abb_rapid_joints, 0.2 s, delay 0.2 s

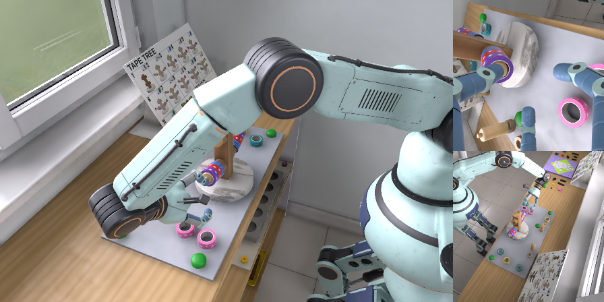R joints -38 59 66 -35 96 -25, 428 200 119, -17 -79 -59, 14 58 -81, 63, tips 0 -39 147, 34 19 147, -34 20 147. Torso joints 255. Base. Camera 147 674 708, 31 -71 -63, -92 -40 -1
MoveAbsJ [-38.0,58.6,66.0,-35.1,95.9,-25.1], vmax, fine, tool0;
g_MoveTo 62.6;
Set_thumb [0.0,-39.0,146.9];
Set_index [34.2,19.5,146.8];
Set_middle [-34.2,19.8,146.5];
Set_torso [255.0];
Set_base [0.0,0.0,0.0];

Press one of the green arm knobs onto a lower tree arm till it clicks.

MoveAbsJ [-37.8,52.4,72.7,-26.1,82.8,-18.0], vmax, fine, tool0;
g_MoveTo 62.8;
Set_index [33.9,19.9,146.8];
Set_middle [-34.1,19.8,146.6];
